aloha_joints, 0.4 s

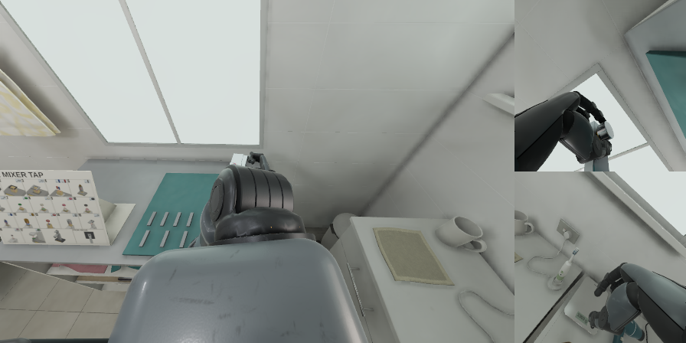R joints 49 60 -49 127 42 -89 74, 559 -137 291, 0 0 -100, 100 -9 0, 15, tips 17 25 123, 25 68 125, 6 44 75, -13 40 66. L joints -29 5 34 94 -79 -79 26, 50 661 151, -92 38 0, -38 -91 -19, 15, tips 16 -24 123, 25 -68 125, 6 -44 74, -13 -40 66. Torso joints 727. Base. Head 85 46. Camera 58 80 683, 6 69 -72, 100 -9 0
[-0.502, 0.081, 0.595, 1.634, -1.375, -1.386, 0.446, 0.16, 0.016, -0.024, 0.123, 0.025, -0.068, 0.125, 0.006, -0.044, 0.074, -0.013, -0.040, 0.066, 0.862, 1.046, -0.847, 2.215, 0.736, -1.558, 1.288, 0.15, 0.017, 0.025, 0.123, 0.025, 0.068, 0.125, 0.006, 0.044, 0.075, -0.013, 0.040, 0.066, 0.727, 0.000, 0.000, 0.000, 1.482, 0.802]

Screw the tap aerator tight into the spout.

[-0.438, 0.139, 0.600, 1.564, -1.329, -1.505, 0.415, 0.00, 0.018, -0.036, 0.121, 0.024, -0.054, 0.121, 0.006, -0.044, 0.072, -0.013, -0.040, 0.064, 0.864, 1.044, -0.849, 2.211, 0.736, -1.559, 1.287, 0.15, 0.017, 0.025, 0.123, 0.026, 0.068, 0.125, 0.006, 0.044, 0.075, -0.013, 0.041, 0.066, 0.727, 0.000, 0.000, 0.000, 1.482, 0.802]
